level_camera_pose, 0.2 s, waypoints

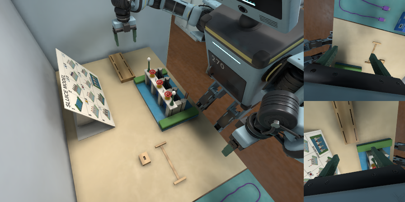R -136 495 797, -1 100 0, 90 1 44, 90. L 289 499 201, 0 100 0, -90 0 -43, 90. Base. Camera 757, 1 79 61, 100 -1 0
R466624449499600500590501544090 L572625300500600500410500457090 B500500500

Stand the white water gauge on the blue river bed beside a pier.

done
